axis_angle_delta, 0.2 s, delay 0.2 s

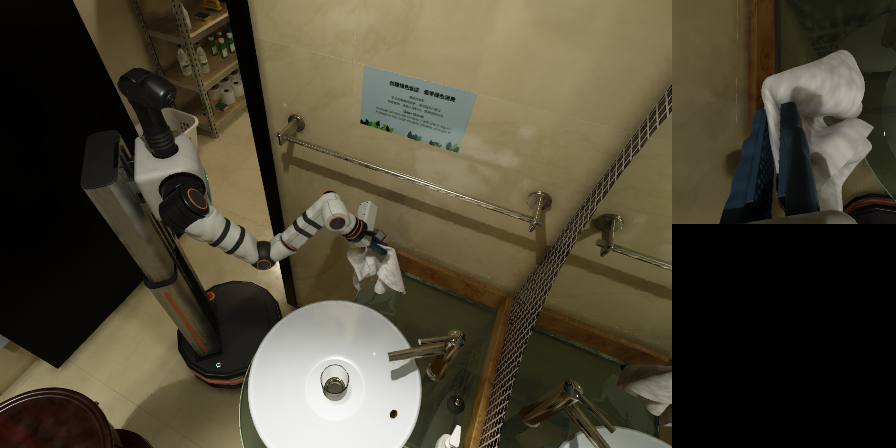R 573 -324 264, 64 -21 -74, -51 -83 -20, 9. Camera 239 -904 1180, 20 60 -77, 95 -31 0

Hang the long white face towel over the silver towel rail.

position: 0.5 -0.5 -0.1; rotation: -0.56 0.11 0.82 12.4; gripper: 0.0
